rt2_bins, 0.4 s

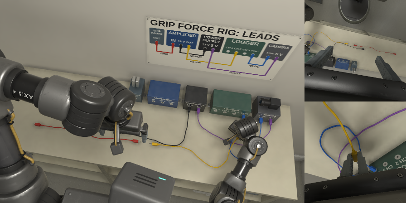R 560 -362 76, 21 -15 -97, 59 81 0, 13. L 304 89 547, 0 0 -100, 0 100 0, 110. Base. Camera 57 -42 1235, 47 9 -88, 18 -98 -1

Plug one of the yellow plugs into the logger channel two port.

0 149 149 128 127 128 171 236 128 128 128 128 128 128 0 128 128 128
